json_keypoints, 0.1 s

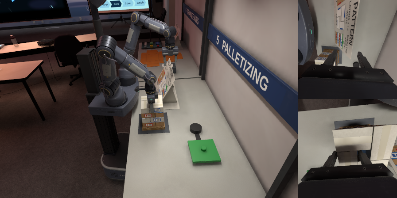R 335 -223 180, 0 0 -100, -18 98 0, 66. L 435 75 362, 0 0 -100, 98 18 0, 66. Base. Camera 530 -1178 919, -18 80 -57, 98 17 -7
{"right": {"points": [334.9, -223.7, 299.8, 342.8, -265.5, 179.7, 327.1, -181.1, 180.0]}, "left": {"points": [434.8, 75.7, 481.7, 477.3, 83.2, 361.8, 393.0, 67.8, 361.6]}, "base": [0.0, 0.0, 0.000]}

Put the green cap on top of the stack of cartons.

{"right": {"points": [335.6, -223.7, 314.6, 343.4, -265.5, 194.5, 327.7, -181.2, 194.7]}, "left": {"points": [435.0, 75.5, 481.6, 477.6, 83.1, 361.7, 393.2, 67.7, 361.5]}, "base": [0.0, 0.1, 0.000]}
